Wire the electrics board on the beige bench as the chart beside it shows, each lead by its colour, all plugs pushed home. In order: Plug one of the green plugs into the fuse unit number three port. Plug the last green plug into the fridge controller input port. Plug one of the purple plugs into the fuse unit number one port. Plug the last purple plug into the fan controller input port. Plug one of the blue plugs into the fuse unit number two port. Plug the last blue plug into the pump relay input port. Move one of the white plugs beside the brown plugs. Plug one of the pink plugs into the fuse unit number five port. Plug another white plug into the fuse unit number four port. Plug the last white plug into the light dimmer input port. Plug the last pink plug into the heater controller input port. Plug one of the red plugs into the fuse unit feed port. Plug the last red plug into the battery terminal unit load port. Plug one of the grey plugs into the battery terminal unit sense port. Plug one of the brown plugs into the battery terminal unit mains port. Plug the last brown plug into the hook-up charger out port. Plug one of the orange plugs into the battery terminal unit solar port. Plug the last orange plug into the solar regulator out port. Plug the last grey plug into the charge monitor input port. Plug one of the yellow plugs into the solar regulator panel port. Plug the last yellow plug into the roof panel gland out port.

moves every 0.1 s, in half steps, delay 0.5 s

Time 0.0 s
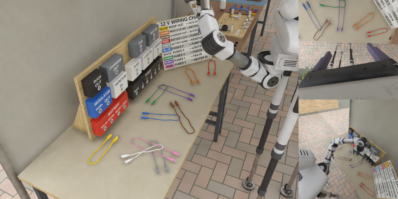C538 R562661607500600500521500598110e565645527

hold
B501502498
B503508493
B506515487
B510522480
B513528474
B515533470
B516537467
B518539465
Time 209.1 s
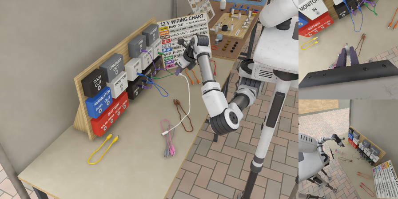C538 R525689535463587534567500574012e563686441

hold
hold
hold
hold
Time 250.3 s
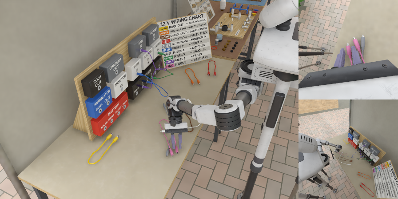C538 R522765478502583445400500496021e566680441

R499502498
R499502498
R502502499
hold
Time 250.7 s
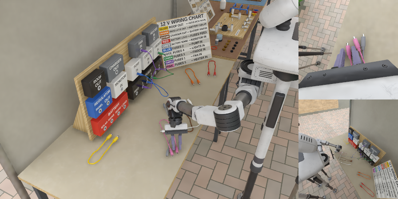C538 R522766478502584445400500496021e565681441

R500502500
hold
R500504500
hold
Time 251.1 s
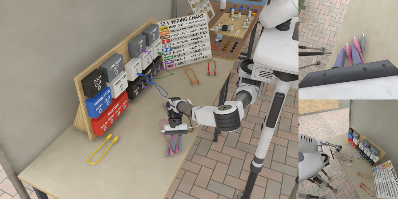C538 R521767478502584445400500496021e565682441

hold
R498502501
hold
R500500500
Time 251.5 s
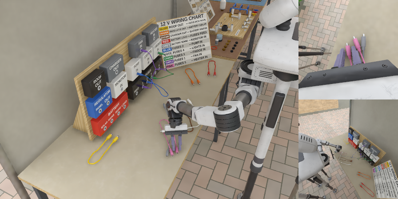C538 R521767478502584445400500496021e565682441

hold
hold
hold
hold
hold
R500500500500500500479
R501500502
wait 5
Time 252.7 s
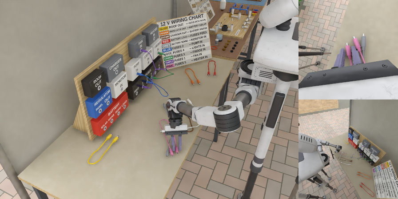C538 R522767478502584445400500496021e565682441

hold
R495488504
R493474508500504500500
R490458513500506500500
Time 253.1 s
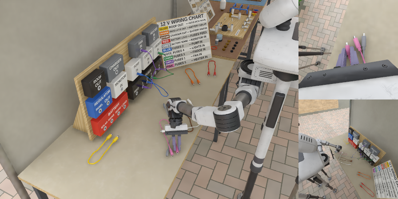C538 R522767478502584445400500496012e565682441

R485448516500508500500
R482444519500508500500
R483444520502510499500
R481446524500516500500
R478450527498524501500
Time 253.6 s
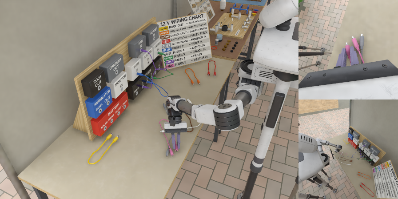C538 R520762480501584445400500498012e565679441

R475450526498528501500
R473448528497528500500e498478511
R474448529497528500500
R473448528498530501500
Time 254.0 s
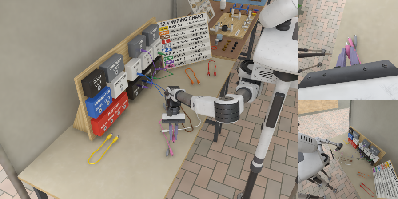C538 R516750484496584446400500507012e564672444

R474448525498530501500
R474450525498530501500e500496500
R472450526498530501500e495514494
R471450524498528501500
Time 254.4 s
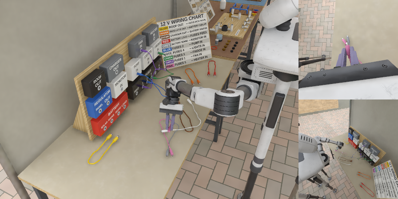C538 R512741490486583446403500525012e564667446

R467454522498530501500
R464456525497530502500
R461456524497530502500
R461454524498530501500
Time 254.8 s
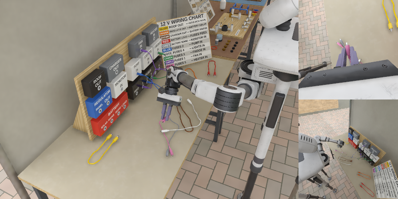C538 R506729496474582450411500546012e564663447

R462454526500530503500
R464456525500530503500e500500500
R464454525498532501500e496512498
R464454525497532502500e486530495
